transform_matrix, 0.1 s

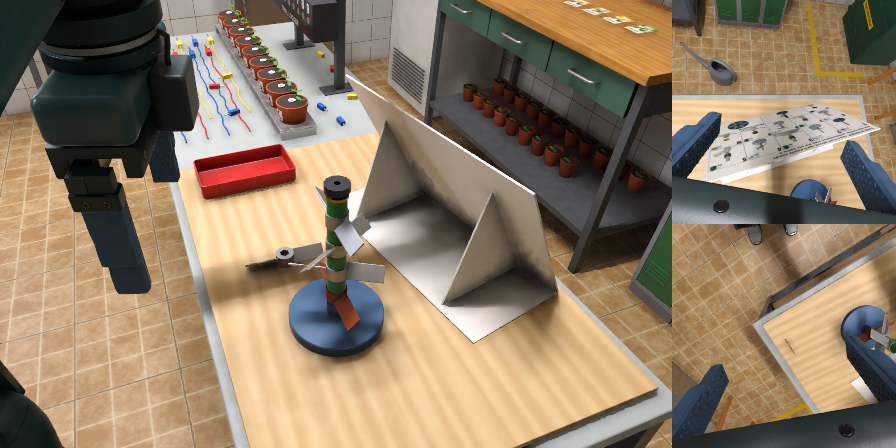R 412 -54 423, -2 4 -100, 0 100 4, 107. L 684 432 500, 60 -5 -80, 4 -99 9, 109. Camera 525 -356 656, 5 77 -63, 100 -6 0
right matrix: -1.000 0.001 -0.020 0.412 0.000 0.999 0.042 -0.054 0.020 0.042 -0.999 0.423; gripper: 0.107
left matrix: 0.800 0.036 0.599 0.684 0.085 -0.995 -0.053 0.432 0.594 0.093 -0.799 0.500; gripper: 0.109

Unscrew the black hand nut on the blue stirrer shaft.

right matrix: -0.997 0.006 -0.074 0.413 -0.005 0.989 0.150 -0.042 0.074 0.150 -0.986 0.403
left matrix: 0.809 -0.085 0.582 0.684 -0.061 -0.996 -0.061 0.418 0.585 0.014 -0.811 0.495; gripper: 0.104
